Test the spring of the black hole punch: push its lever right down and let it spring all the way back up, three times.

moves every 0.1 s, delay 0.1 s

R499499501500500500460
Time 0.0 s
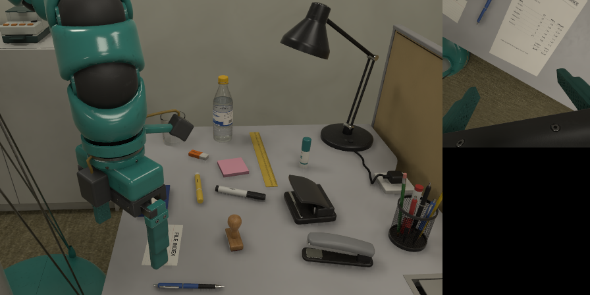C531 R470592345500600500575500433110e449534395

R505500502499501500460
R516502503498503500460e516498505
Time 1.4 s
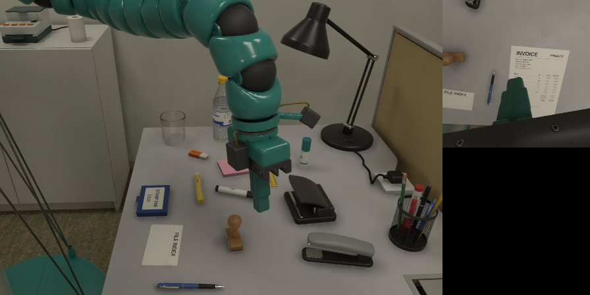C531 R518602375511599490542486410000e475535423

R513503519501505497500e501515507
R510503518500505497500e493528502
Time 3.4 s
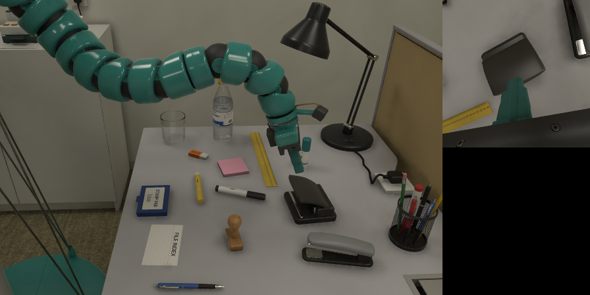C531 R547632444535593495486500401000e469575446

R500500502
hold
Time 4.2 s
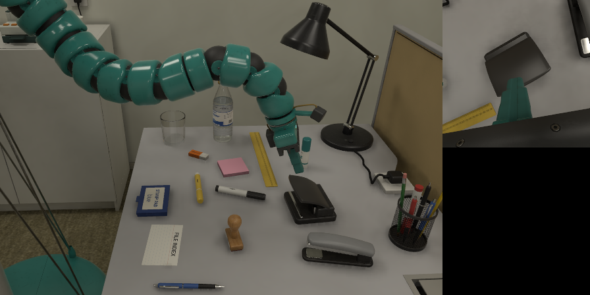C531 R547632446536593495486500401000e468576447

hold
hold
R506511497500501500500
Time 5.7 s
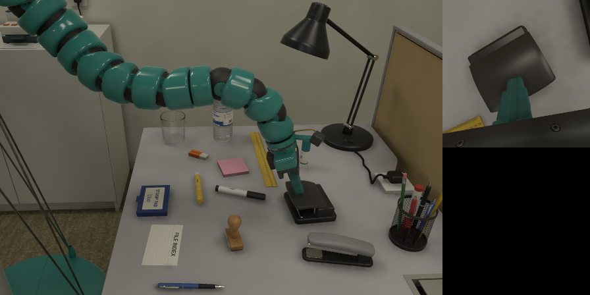C531 R549647444537593494485500401000e469583451

R497509500
R497510500
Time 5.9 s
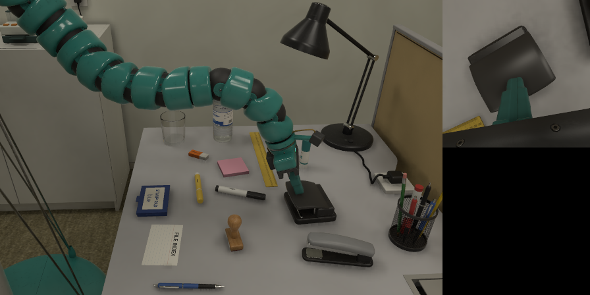C531 R549647444538593494485500401000e469583451

hold
hold
R497506500
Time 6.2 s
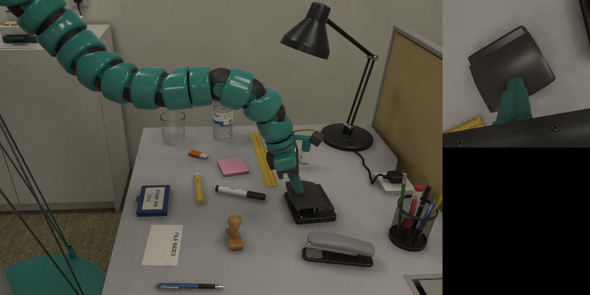C531 R549647444538592494485500401000e469583451

R499502500
R501494500
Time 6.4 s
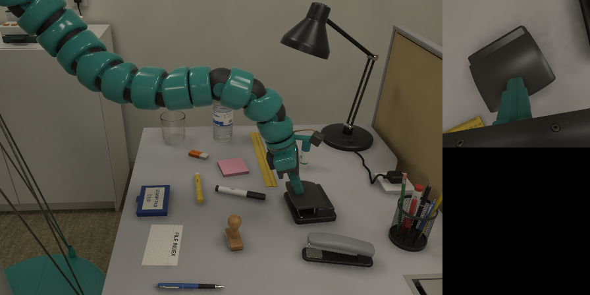C531 R549647444537593494485500401000e469583451

R503486501
R503485501
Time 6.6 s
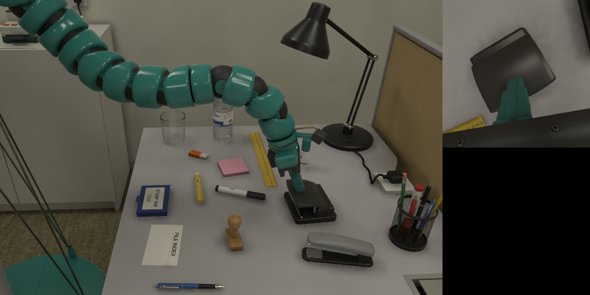C531 R549644444537593495485500401000e470582451

R502486501
R500489500
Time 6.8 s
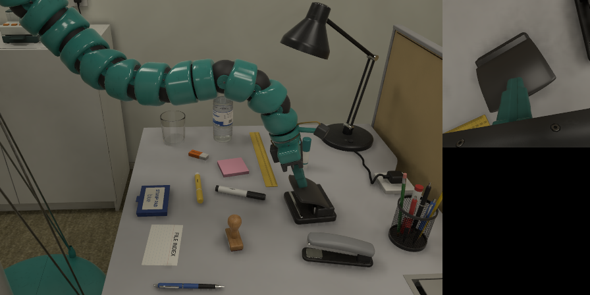C531 R550642444536593494485500401000e471580451

R499493500
R498501500
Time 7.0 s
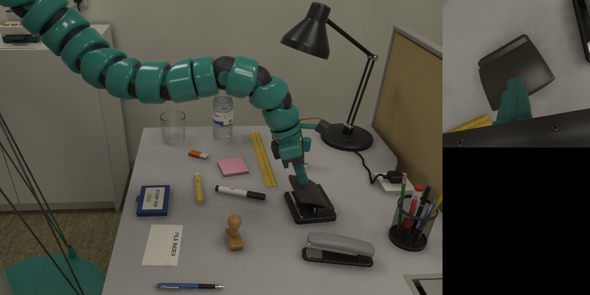C531 R551640444536593494485500401000e471579451

R498508500
R496511500
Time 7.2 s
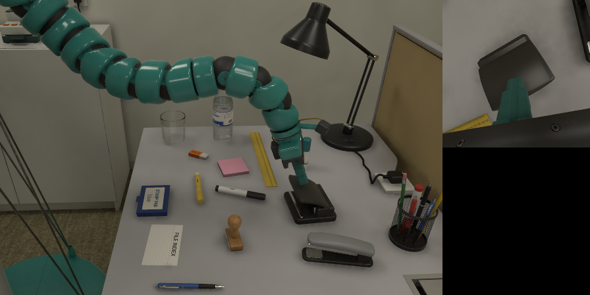C531 R551641444536593495485500401000e471579451

R495511499
R495511499
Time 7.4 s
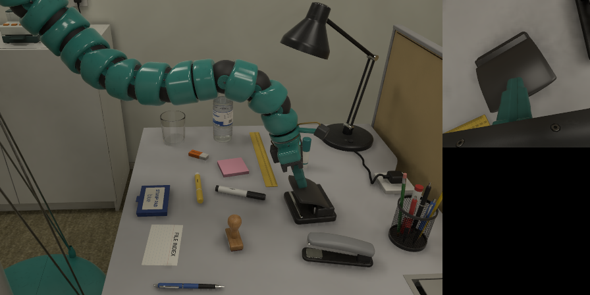C531 R550643444536593495485500401000e471580451

R495511499
R496510499
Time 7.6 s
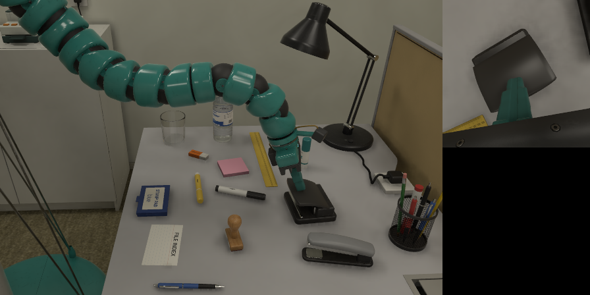C531 R549645444537593495485500401000e470581451

R496508499
R497507499
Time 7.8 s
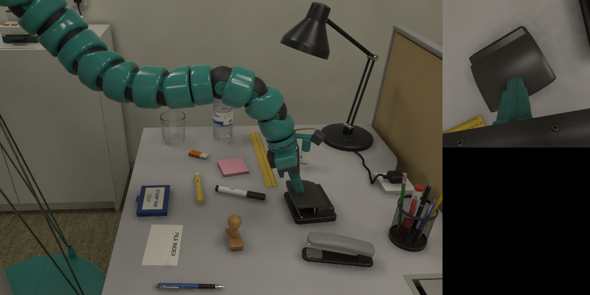C531 R549646444537593495485500401000e470582451

R497507499
R497508499
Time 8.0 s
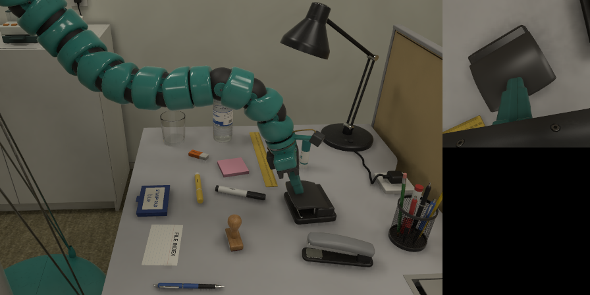C531 R549647444537593495485500401000e469583451

hold
R498506500
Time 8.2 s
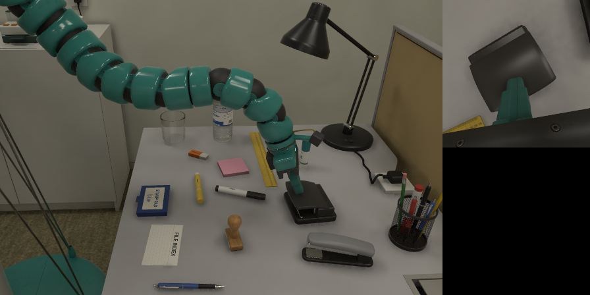C531 R549647444538593495485500401000e469583451

R499501500
R501494500
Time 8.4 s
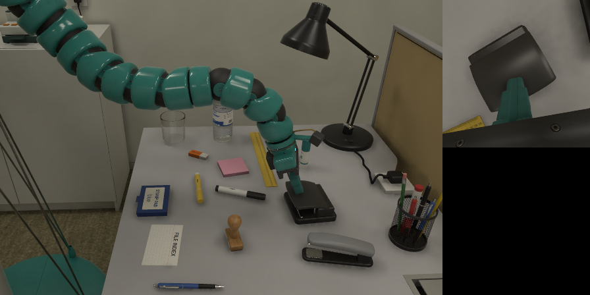C531 R549647444537593495485500401000e469583451

R504487500
R504484500
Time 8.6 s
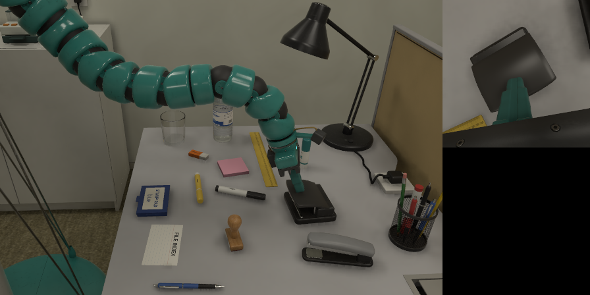C531 R549645444537593495485500401000e470582451

R502485500
R500488500
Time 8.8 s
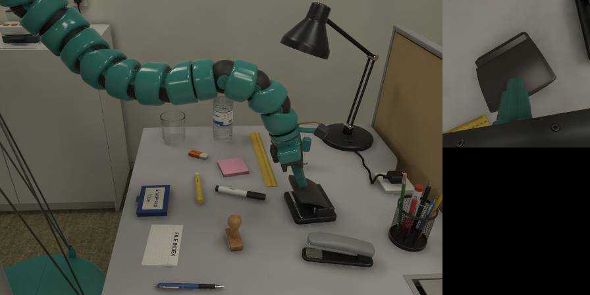C531 R550642444536593495485500401000e471580451

hold
R499501500
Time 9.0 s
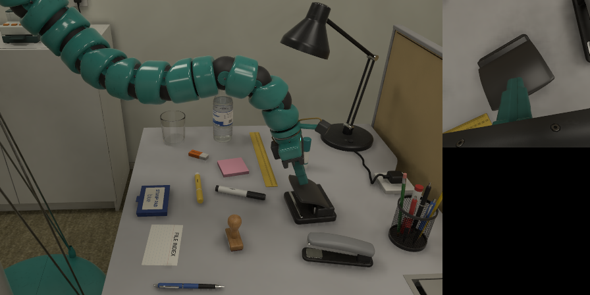C531 R551640444536593494485500401000e471579451

R498508500
R496511500
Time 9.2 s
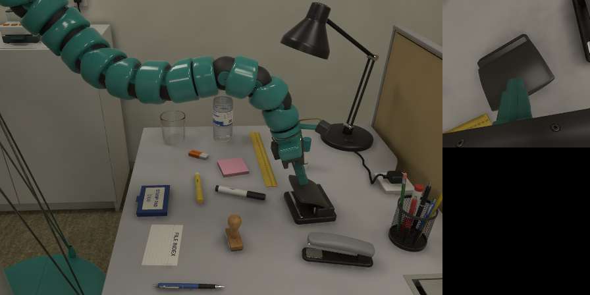C531 R551641444536593495485500401000e471579451

R495511499
R495511499
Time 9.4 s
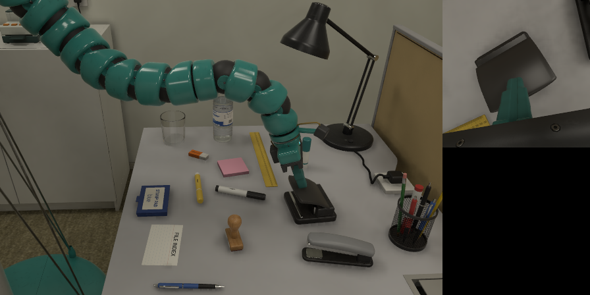C531 R550643444536593495485500401000e471580451

R495510499
R496509499
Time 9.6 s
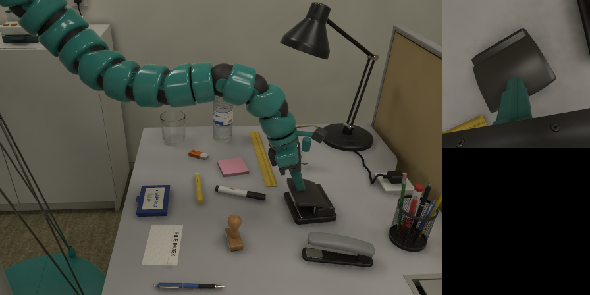C531 R549645444537593495485500401000e470581451

R496508499
R497507499
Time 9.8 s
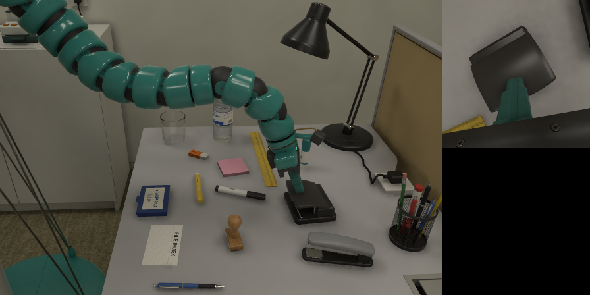C531 R549646444537593495485500401000e470582451

R497507500
R497507500
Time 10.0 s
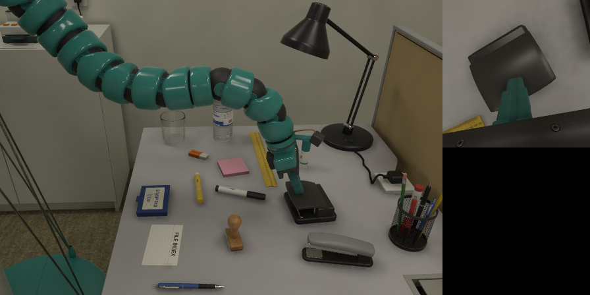C531 R549647444537593495485500401000e469583451

R497508500
R498506500
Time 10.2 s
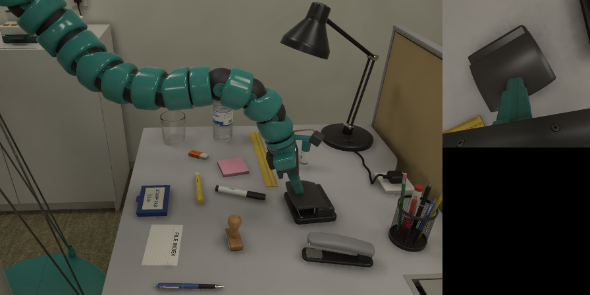C531 R549647444537593494485500401000e469583451

R499502500
R501495500
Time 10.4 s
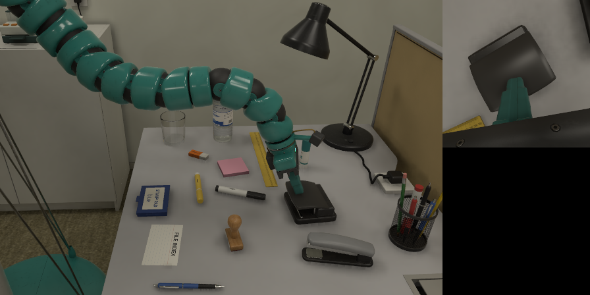C531 R549647444537593495485500401000e469583451

R504486500
R504480501
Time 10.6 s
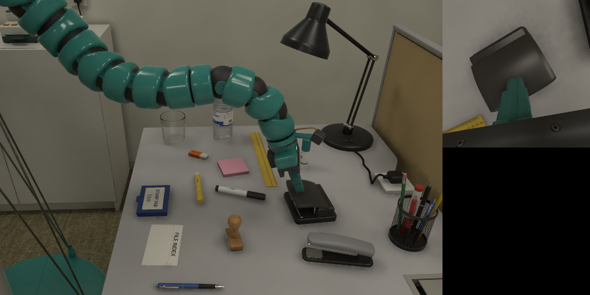C531 R549645444537593495485500401000e470582451

R503478500
R500479500
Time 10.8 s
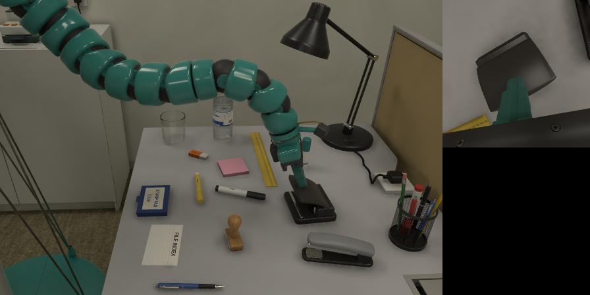C531 R550641444536593495485500401000e471580451

R499482500
R499489500
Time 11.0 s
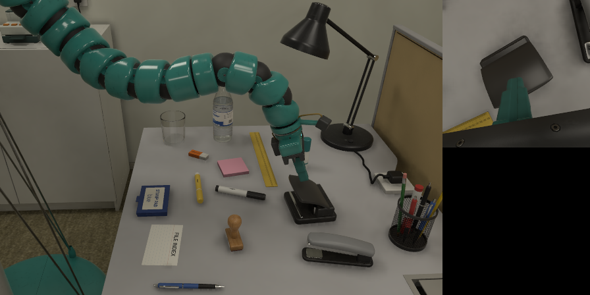C531 R551637444536593494485500401000e471578450

hold
hold
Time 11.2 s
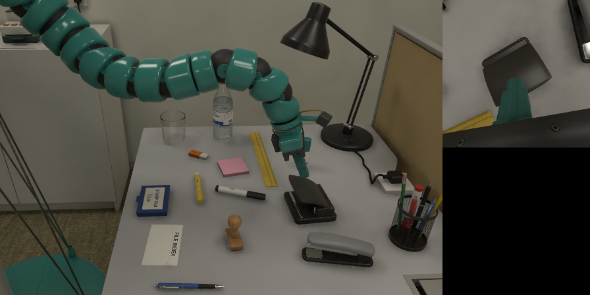C531 R551635444536593495485500401000e471577450

hold
hold
R498489500500500500540
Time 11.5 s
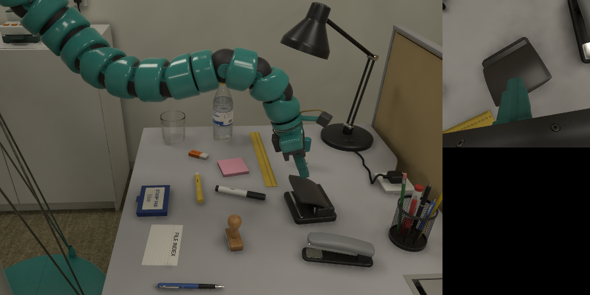C531 R551635444536593495485500401000e471576450

R496478500500500500540
R490466501500500500540
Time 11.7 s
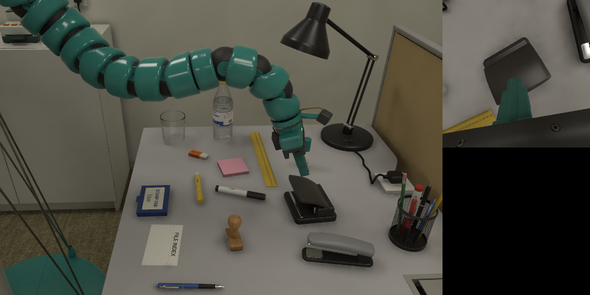C531 R550632444536593495485500401000e471576450

R484459502500501499540
R477460503500500500540
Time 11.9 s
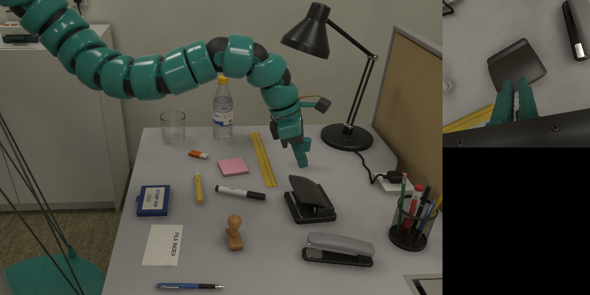C531 R548625445536593494485500401019e470573447

R474466503500500500540
R476475503501500501540
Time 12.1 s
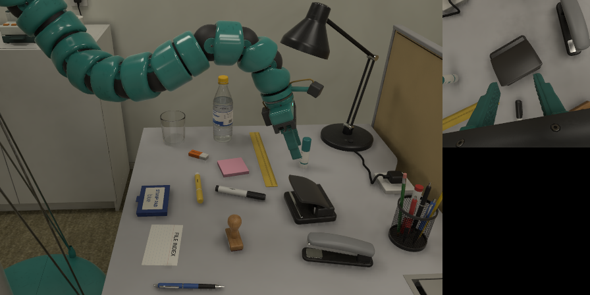C531 R543617445537593493484499401059e467570443

R482485503501500501540
R490492502501500501522
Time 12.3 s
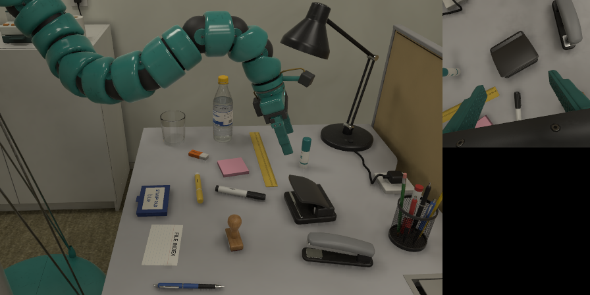C531 R538612446537593494484499401099e463568439

hold
hold
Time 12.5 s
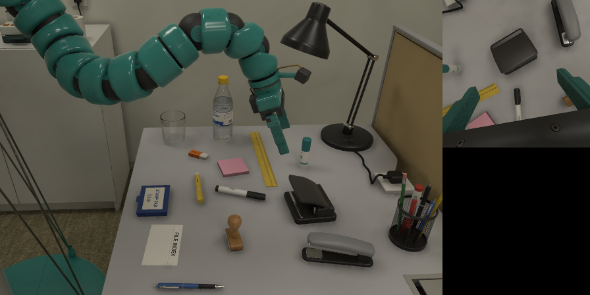C531 R537611446536593494484500401110e462567437

hold
hold
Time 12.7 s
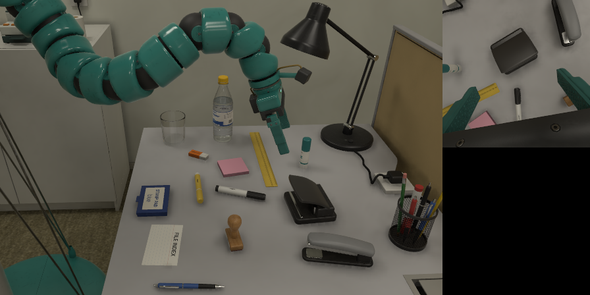C531 R537611446536593494484500401110e462567437

hold
hold
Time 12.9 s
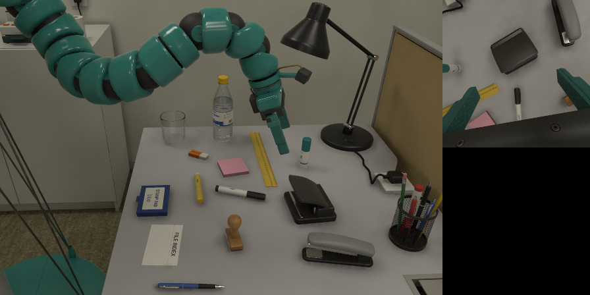C531 R537611446536593494484500401110e463567437

hold
hold
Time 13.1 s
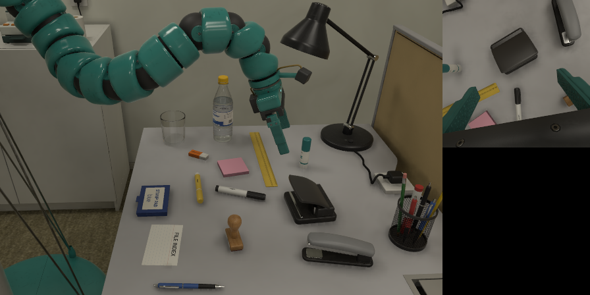C531 R537611446536593494484500401110e463567437

hold
hold
